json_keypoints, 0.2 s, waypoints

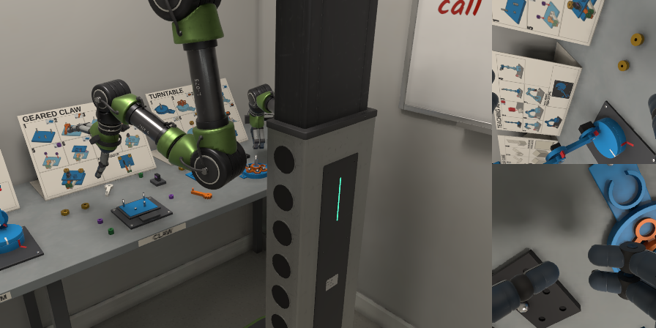R 482 -330 68, 0 0 -100, -87 49 0, 22, tips 0 -20 130, 12 19 131, -12 19 131. L 464 341 232, 80 21 -56, -54 -14 -83, 126, tips 0 75 145, 12 -74 147, -12 -74 147. Base. Camera -733 751 692, 70 -59 -39, -65 -76 -1
{"right": {"points": [482.3, -330.9, 188.3, 500.2, -340.7, 68.2, 463.5, -320.3, 68.4], "thumb": [0.0, -20.3, 129.6], "index": [11.5, 19.1, 130.9], "middle": [-11.5, 18.5, 131.2]}, "left": {"points": [368.0, 315.5, 299.0, 424.7, 330.6, 171.4, 503.7, 351.2, 292.6], "thumb": [0.0, 75.2, 145.4], "index": [11.5, -74.1, 146.5], "middle": [-11.5, -74.1, 146.5]}, "base": [0.0, 0.0, 0.000]}

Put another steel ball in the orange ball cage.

{"right": {"points": [518.8, -318.7, 186.6, 536.8, -328.3, 66.5, 499.9, -308.0, 66.7], "thumb": [0.0, -20.3, 129.5], "index": [11.5, 19.2, 130.8], "middle": [-11.5, 18.7, 131.1]}, "left": {"points": [367.9, 315.6, 298.9, 424.8, 330.6, 171.3, 503.6, 351.4, 292.5]}, "base": [-0.2, 0.0, 0.000]}
